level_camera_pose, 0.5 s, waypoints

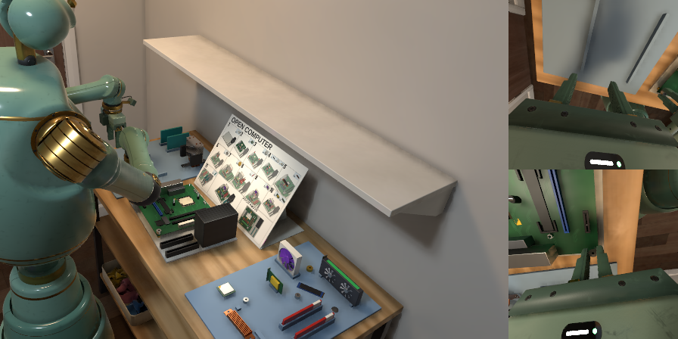R -304 916 1243, 0 100 0, -76 0 -65, 14. L -425 833 1442, 0 100 0, 63 0 -78, 58. Base. Camera 964, 6 53 85, 99 -11 0
R424729561500600500424500435014 L394708611500600500563500422058 B500500500

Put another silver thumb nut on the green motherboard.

R424730561500600500424500435000
